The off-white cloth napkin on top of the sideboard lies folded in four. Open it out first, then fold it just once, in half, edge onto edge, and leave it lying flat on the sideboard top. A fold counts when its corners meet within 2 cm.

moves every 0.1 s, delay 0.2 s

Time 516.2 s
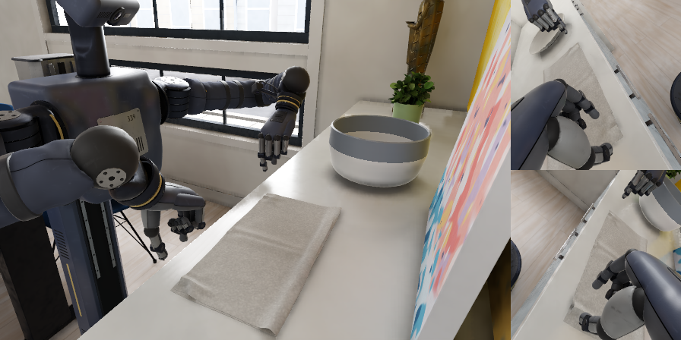C524 R464582367501600502547498588022t515521624i515573626m507543574r490540566l479539560e384555319 L509582455499600497547503588022t515479624i515427625m506457574r490460566l479461560e506560549

R486479491 L500479516
R492488495 L500488509
hold
hold
hold
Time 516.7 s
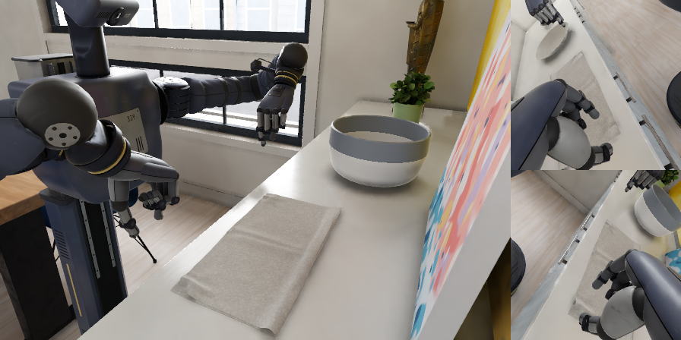C524 R458573364501600502547498588022t515521624i515573626m507543574r490540566l479539560e379553319 L509572462499600497547503588022t515479624i515427625m506457574r490460566l479461560e503557552

hold
hold
L500500501
hold
hold
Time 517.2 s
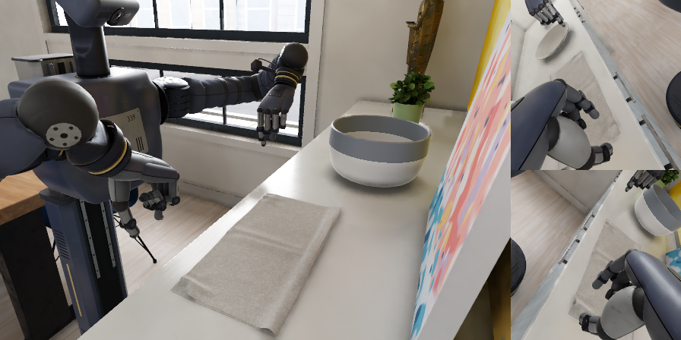C524 R458573364501600502547498588022t515521624i515573626m507543574r490540566l479539560e379553319 L509573462498600497547503588022t515479624i515427625m506457574r490460566l479461560e503557552

hold
hold
hold
hold
hold
